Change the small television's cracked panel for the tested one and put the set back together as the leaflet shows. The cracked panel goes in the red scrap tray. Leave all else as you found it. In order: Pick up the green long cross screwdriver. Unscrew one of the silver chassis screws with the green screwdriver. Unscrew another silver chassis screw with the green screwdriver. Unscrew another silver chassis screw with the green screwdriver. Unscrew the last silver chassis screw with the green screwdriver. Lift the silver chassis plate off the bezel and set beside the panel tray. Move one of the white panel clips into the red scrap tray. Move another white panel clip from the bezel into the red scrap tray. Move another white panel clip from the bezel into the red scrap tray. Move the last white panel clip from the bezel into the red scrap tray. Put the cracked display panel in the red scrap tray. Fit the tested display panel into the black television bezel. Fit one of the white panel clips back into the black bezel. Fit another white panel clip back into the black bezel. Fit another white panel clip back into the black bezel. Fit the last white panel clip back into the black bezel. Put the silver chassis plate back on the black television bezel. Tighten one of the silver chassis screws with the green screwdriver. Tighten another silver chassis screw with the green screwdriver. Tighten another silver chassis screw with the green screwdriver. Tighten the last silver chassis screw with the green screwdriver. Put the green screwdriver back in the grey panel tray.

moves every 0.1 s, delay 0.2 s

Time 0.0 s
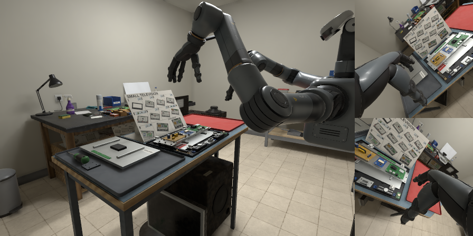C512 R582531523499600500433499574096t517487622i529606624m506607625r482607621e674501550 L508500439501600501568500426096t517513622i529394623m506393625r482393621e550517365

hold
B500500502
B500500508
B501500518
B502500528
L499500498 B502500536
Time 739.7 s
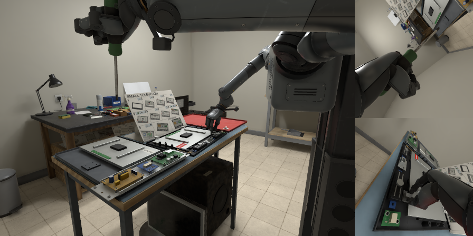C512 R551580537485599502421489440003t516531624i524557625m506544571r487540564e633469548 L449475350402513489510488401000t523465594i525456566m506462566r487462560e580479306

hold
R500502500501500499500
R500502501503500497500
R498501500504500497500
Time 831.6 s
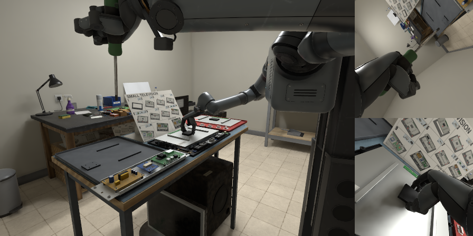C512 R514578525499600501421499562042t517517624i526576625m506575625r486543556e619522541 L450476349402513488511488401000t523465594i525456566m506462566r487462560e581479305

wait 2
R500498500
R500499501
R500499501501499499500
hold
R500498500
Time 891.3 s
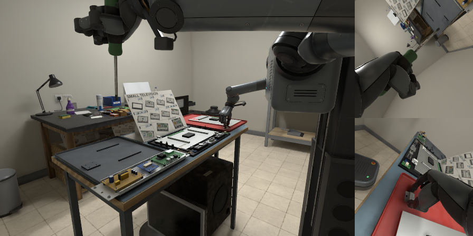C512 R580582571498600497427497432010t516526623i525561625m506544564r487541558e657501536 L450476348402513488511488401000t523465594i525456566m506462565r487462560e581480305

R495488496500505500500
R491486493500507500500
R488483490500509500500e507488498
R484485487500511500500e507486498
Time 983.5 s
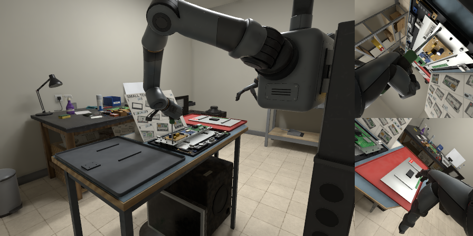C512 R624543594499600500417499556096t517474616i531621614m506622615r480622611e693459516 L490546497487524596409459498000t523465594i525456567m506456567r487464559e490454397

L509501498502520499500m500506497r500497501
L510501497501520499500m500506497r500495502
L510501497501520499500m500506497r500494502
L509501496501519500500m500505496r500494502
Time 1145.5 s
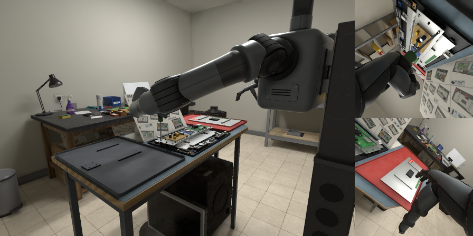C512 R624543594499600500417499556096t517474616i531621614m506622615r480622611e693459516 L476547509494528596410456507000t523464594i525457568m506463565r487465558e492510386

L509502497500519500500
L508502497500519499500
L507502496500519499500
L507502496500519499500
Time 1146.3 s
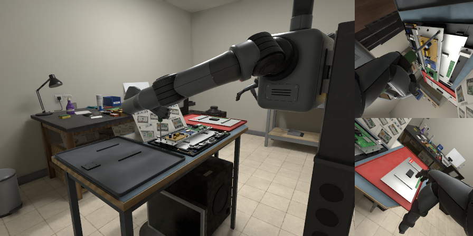C512 R624543594499600500417499556096t517474616i531621614m506622615r480622611e693459516 L485547506547528584429456555000t523464594i525457568m506463565r487465558e491508405

hold
L500501499500500500500
hold
hold
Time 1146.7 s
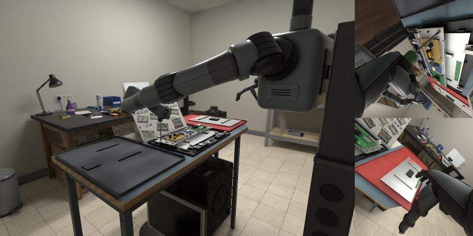C512 R624543594499600500417499556096t517474616i531621614m506622615r480622611e693459516 L486547505557528577436456563000t523464594i525457568m506463565r487465558e492507412

L498499502499498499500
L498497504498497499500
L499494504498497499500
L499493503499496500500
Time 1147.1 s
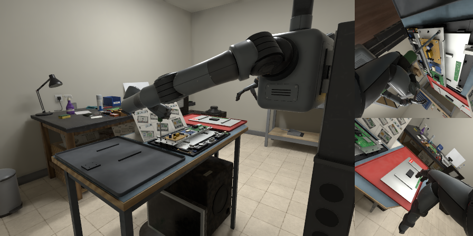C512 R624543594499600500417499556096t517474616i531621614m506622615r480622611e693459516 L486547505556528578435457562000t523464594i525457568m506463565r487465558e492507412

L497494503500491500500m500496500r500497501
L494497504500485500500m500495501r500495502
L493499504500482500500m500494502r500494503
L493499503500481500500m500494501r500494502
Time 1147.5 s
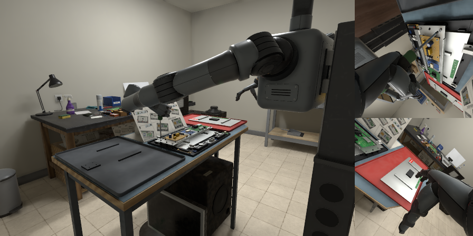C512 R624543594499600500417499556096t517474616i531621614m506622615r480622611e693459516 L485544507547529583428458556000t523464594i525456568m506462565r487464559e491507410

L493499503500481500500m500496499r500496501
L493499503500481500500m500498496r500500499
L492500502500482500500
L492500500500482500500
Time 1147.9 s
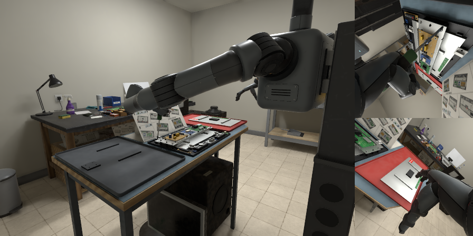C512 R624543594499600500417499556096t517474616i531621614m506622615r480622611e692459516 L480544509522529593415458533000t523464593i525455568m506457568r487459561e491508399

L492499500501482500500m500504495r500505498
L493500499500482500500r500506497
L493500499500481500500m500504495
L493500499500481500500m500502494r500504497
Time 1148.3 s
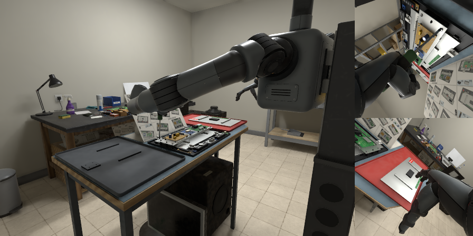C512 R624543594499600500417499556096t517474616i531621614m506622615r480622611e692459516 L476544510496529596409458509000t523464593i525456568m506459567r487462560e491509389

L493500499500482500500m500500494r500502498
L492500499500482500500m500498495r500499499
L492501498500482500500
L492501497500482500500
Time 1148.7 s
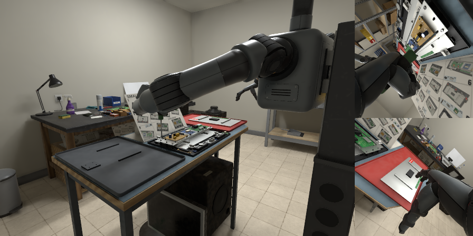C512 R624543594499600500417499556096t517474616i531621614m506622615r480622611e693459516 L471544509469529591411458483000t523464593i525456567m506462565r487465558e492508382

L493500496500482500500m500498500r500498501
L493499496500482500500m500496500r500496502
L493499495499482500500m500495500r500495502
L494499495499483500500r500496502
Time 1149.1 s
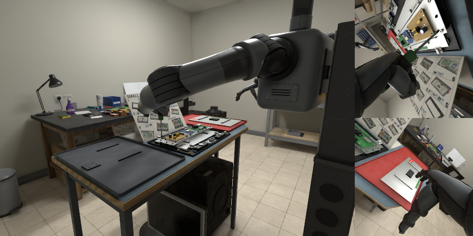C512 R624543594499600500417499556096t517474616i531621614m506622615r480622611e693459516 L467545507445529579419459459000t523464593i525456568m506461565r487463559e492503378

L497500498500488500500m500497497r500498501
L498500498500492499500m500498495r500501499
L500500498500494498500
L497498496499493499500
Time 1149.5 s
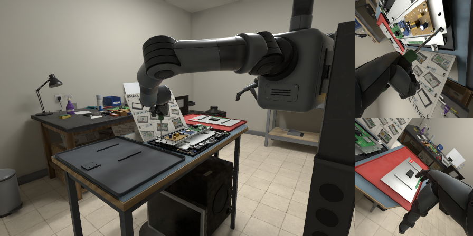C512 R624543594499600500417499556096t517474616i531621614m506622615r480622611e693459516 L465545506430528565430458443000t523464593i525455568m506458567r487460561e488486381

L496499495499493500500m500502497r500503499
L494499495499493501500m500502496r500505498
L497502497499495500500m500502494r500505497
Lm500501493r500504497
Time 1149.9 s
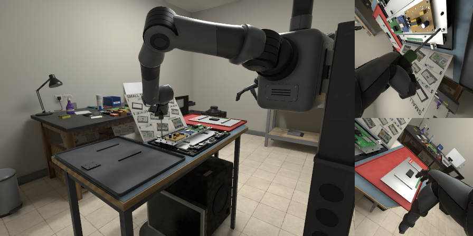C512 R624543594499600500417499556096t517474616i531621614m506622615r480622611e693459516 L463544504424529558435459436000t523464593i525456567m506460566r487462560e487467391

Lm500499493r500502498
Lr500499499
hold
L500499498500494500500
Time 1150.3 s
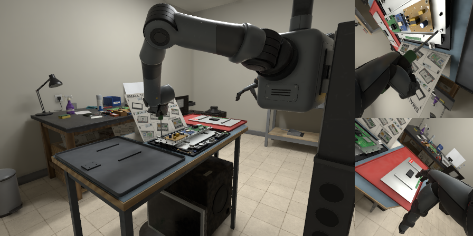C512 R624543594499600500417499556096t517474616i531621614m506622615r480622611e693459516 L462544503422529556437458434000t523464593i525456567m506462565r487465558e488464393

L497499495500487500500m500498500r500498501e502487512
L495499493499482500500m500496500r500496502e501493510
L495501491499481500500m500495500r500495502e500499509
L496501491500481500500r500496501e499503507
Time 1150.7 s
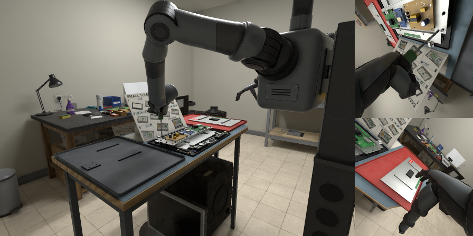C512 R624543594499600500417499556096t517474616i531621614m506622615r480622611e692459516 L461544502416529546446459427000t523464593i525456567m506461566r487463559e488461396

L497501491500481500500m500497497e498507506
L498500490500481500500m500499495r500501499e497511505
L499500490500481500500e497514504
L499500491499481500500m500502498r500503499e498511510
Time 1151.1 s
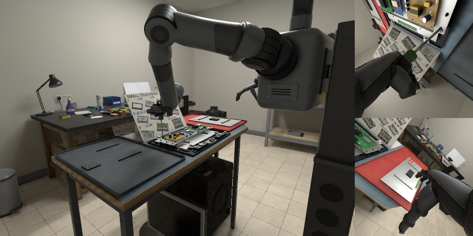C512 R624543594499600500417499556096t517474616i531621614m506622615r480622611e692459516 L459544497407529520469458415000t523464593i525456567m506458567r487460561e488462399

L499501492499482500500m500502496r500504498e500506516
L499500493500482501500m500502494r500504497
R500500500 L500500492500481501500m500501493
L501499492500481500500m500499493
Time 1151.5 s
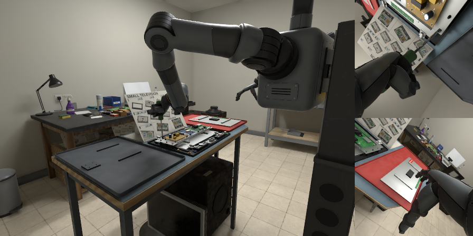C512 R624543594499600500417499556096t517474616i531621614m506622615r480622611e692458516 L458545492405529493493458410000t523464593i525456567m506460566r487463560e487466403

L501499492500481500500r500499499
L501499493501481500500
L502499493501481500500
L503499493500481500500e504503519
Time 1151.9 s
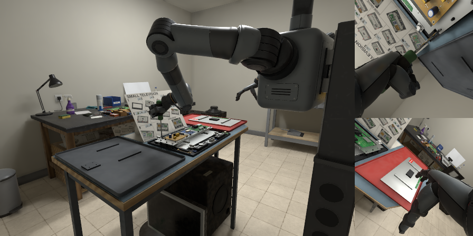C512 R624543594499600500417499556096t517474616i531621614m506622615r480622611e692459516 L459545487410529467519458411000t523464593i525456567m506461565r487464559e488468410

L504500493500482500500e504503518
L504499493500482500500e504505517
L505499493500482500500e505503518
L505500493500481500500e505502517
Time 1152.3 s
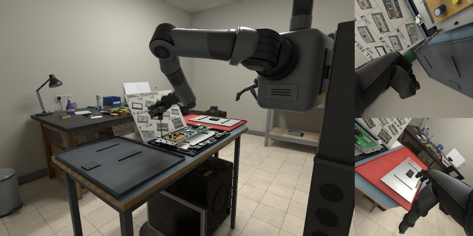C512 R624543594499600500417499556096t517474616i531621614m506622615r480622611e692459516 L460544483423529443543458420000t523464593i525456567m506461565r487464559e489470418

L505501494500482500500e505505516
L505501495500484500500
L504501495500487500500
L503500496500490500500
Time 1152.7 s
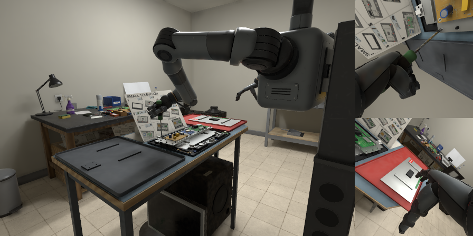C512 R624543594499600500417499556096t517474616i531621614m506622615r480622611e692458516 L463545479441529424563458435000t523464593i525456567m506462565r487464559e491472425

L504500497500492500500
L503499498500495500500
hold
hold
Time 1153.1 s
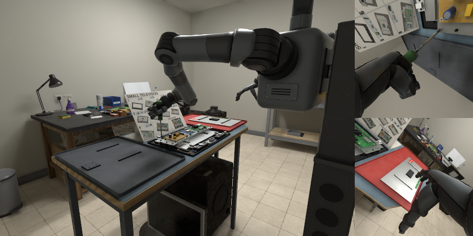C512 R624543594499600500417499556096t517474616i531621614m506622615r480622611e692459516 L466545477453529417572458445000t523464593i525456567m506462565r487464559e492474428

L500499501500500501500
L500498501500500502500
L500498501500499503500
L501499501500499503500
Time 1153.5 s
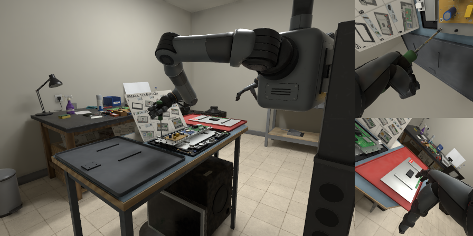C512 R624543594499600500417499556096t517474616i531621614m506622615r480622611e692459516 L466545477453528416573459445000t523464593i525456567m506462565r487464559e492474428

hold
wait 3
L500501499
L500503499
L500504499
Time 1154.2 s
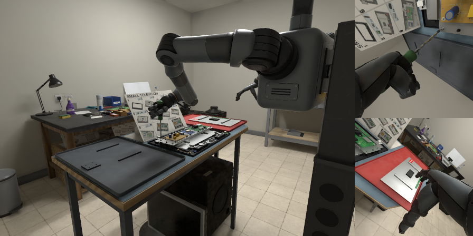C512 R624543594499600500417499556096t517474616i531621614m506622615r480622611e692459516 L466544478453526416575461446000t523464594i525456567m506462565r487464559e493475430

L499504499
L499503500
L500503500
hold
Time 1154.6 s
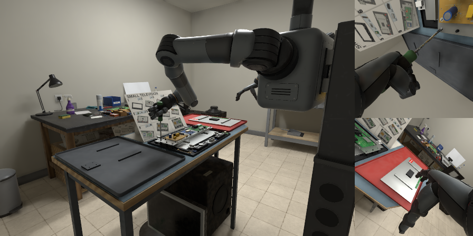C512 R624543594499600500417499556096t517474616i531621614m506622615r480622611e692459516 L466546477453526416575461446000t523464594i525456567m506462565r487464559e493476430

hold
hold
L499501500499501501500
L499501501499504501500
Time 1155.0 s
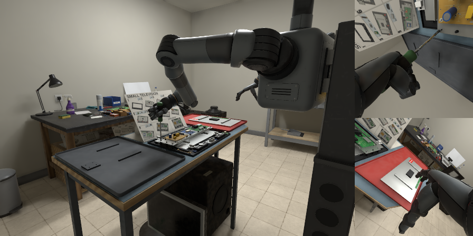C512 R624543594499600500417499556096t517474616i531621614m506622615r480622611e692459516 L466546477453527416575461446000t523464594i525456567m506462565r487464559e493476430

L498502502500506500500
L497502502500507500500
L496501502499508500500
L497501504499510500500
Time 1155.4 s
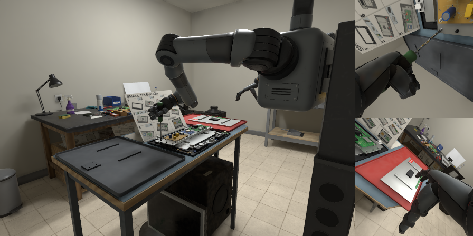C512 R624543594499600500417499556096t517474616i531621614m506622615r480622611e692459516 L465546478448527419571461441000t523464594i525456567m506462565r487464558e492475429

L497501505500512501500e499493496
L496501505500515501500
L494501506500518500500m500498500r500499501
L494501507500519500500m500496500r500498502
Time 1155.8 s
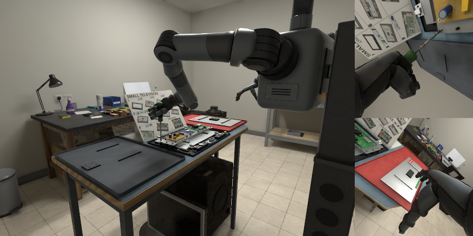C512 R624543594499600500417499556096t517474616i531621614m506622615r480622611e692459516 L463546480435526428561461431000t523464594i525456567m506462565r487464558e491473426

L494501508500519500500m500495500r500497502
L495502508500519500500r500496502
L497502508500520500500m500497498e497492486
L499502508500520500500m500498496
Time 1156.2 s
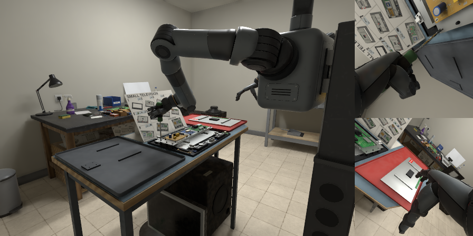C512 R624543594499600500417499556096t517474616i531621614m506622615r480622611e692459516 L459546484418526449540461417000t523464594i525456568m506459567r487462559e490470420

L500502509499520500500
L500502509499520500500e495503478
L500502508500520500500m500502497r500501500e495506475
L501503508500520499500m500503495r500503499
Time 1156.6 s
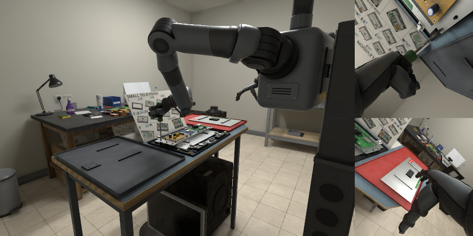C512 R624543594499600500417499556096t517474616i531621614m506622615r480622611e692458516 L458546489407525475514461409000t523464594i525456568m506458567r487461560e488467414

L502503509500520499500m500503494r500504498
L502502509500520500500m500501493
L502502509500519500500m500499493r500501499e498507478
L503501509500519500500r500499500e499508478
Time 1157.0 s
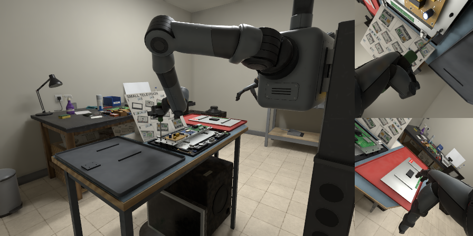C512 R624543594499600500417499556096t517474616i531621614m506622615r480622611e692458516 L458546494403526503487461409000t523464594i525457567m506461566r487464559e487468405

L503501509501520500500e500505481
L504501509501520500500
L505502507500518500500
L503502504500511500500
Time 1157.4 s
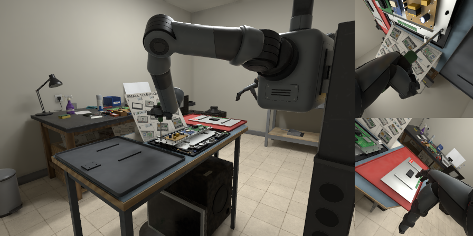C512 R624543594499600500417499556096t517474616i531621614m506622615r480622611e693459516 L459546499408526530461461416000t523464594i525457567m506462565r487463559e487470396

hold
hold
hold
L503501503501509500500
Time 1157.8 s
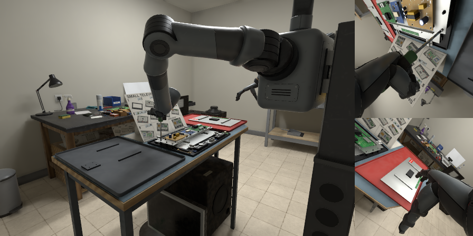C512 R624543594499600500417499556096t517474616i531621614m506622615r480622611e692459516 L461546501413526542451461422000t523464594i525457567m506462565r487463559e487471392

L505501505501516500500
L504502503500513499500
L502502501500509499500
L504501502501507500500
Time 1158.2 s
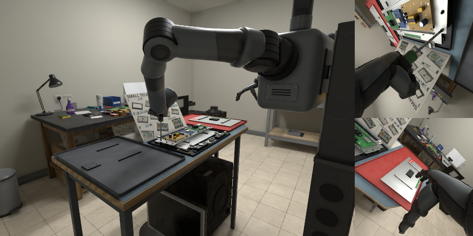C512 R624543594499600500417499556096t517474616i531621614m506622615r480622611e692459516 L462546503420525554440461430000t523464594i525457567m506462565r487463559e487474389

L504502502500507500500
L506502504500507499500
L503502502500506499500
L502502500500507500500
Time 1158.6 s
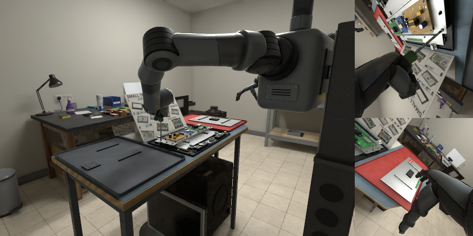C512 R624543594499600500417499556096t517474616i531621614m506622615r480622611e692459516 L464546505427525563433461437000t523464594i525457567m506462565r487463559e487480384

L502501499500508500500
L502501499501508500500m500497499r500499501e514543489
L504501501501509499500m500495500r500497502
R499500500 L505502502500513499500
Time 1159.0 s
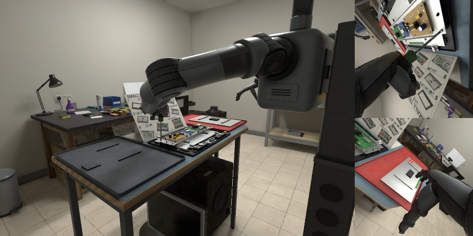C512 R624543594499600500417499556096t517474616i531621614m506622615r480622611e693459516 L465546506434526571426460446000t523464594i525456568m506462565r487464559e491499377

L507502503501517500500m500495500r500496502
L509502502501519500500m500497498
L509503502500519500500m500498495
R501500500 L509503503500519499500
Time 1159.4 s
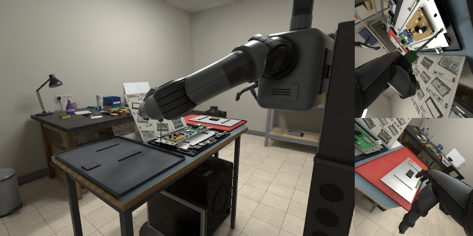C512 R624543594499600500417499556096t517474616i531621614m506622615r480622611e692459516 L468546508451525583416461462000t523464594i525456568m506458567r487462560e495512377

L508503503500520499500m500502497r500501500
L508503502500520500500m500504495r500503499
L509503500500519500500r500503499
L509503499500519500500m500502494r500503498
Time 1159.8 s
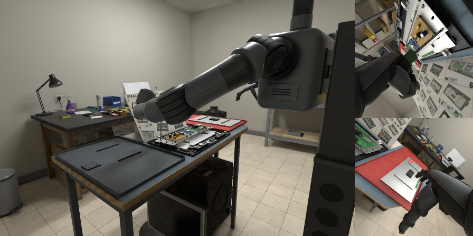C512 R625543594499600500417499556096t517474616i531621614m506622615r480622611e692459516 L473546510477525594409461489000t523464594i525456568m506459567r487462560e496516382

L509503499500519500500m500500493r500501499
L508503499500519499500m500499493r500499500
L508503499500520499500
L508503498501520500500
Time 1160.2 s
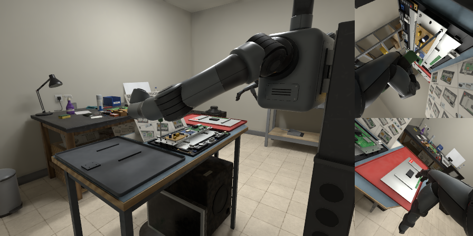C512 R624543594499600500417499556096t517474616i531621614m506622615r480622611e692459516 L478546509504526596409460515000t523464594i525457568m506462565r487465558e494516390

L508503497501519500500
L508503496500519499500m500497499r500497501
L508502495500519499500m500495500r500496501
L507502495501519499500r500495502
